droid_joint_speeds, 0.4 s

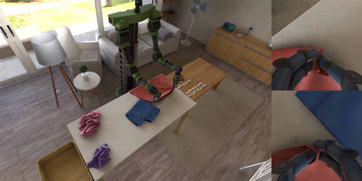R joints 2 23 74 37 -84 109, 636 -193 848, 0 0 -100, -35 -94 0, 0, tips 0 -3 145, 12 3 146, -12 5 147. L joints 1 15 86 27 -70 137, 613 161 849, 0 0 -100, 77 -64 0, 0, tips 0 7 146, 12 -5 146, -12 -5 148. Torso joints 657. Base. Camera 1232 -1041 2140, -49 45 -75, 62 78 5

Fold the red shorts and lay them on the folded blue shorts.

[0.00, -0.03, 0.06, 0.00, -0.02, 0.01, 1.00, 0.000, 0.000, 0.000, 0.000, 0.000, 0.000, 0.000, 0.000, 0.000, 0.00, -0.02, 0.05, 0.00, -0.01, 0.01, 1.00, 0.000, 0.000, 0.000, 0.000, 0.000, 0.000, 0.000, 0.000, 0.000, 0.000, 0.082, 0.005, 0.000]
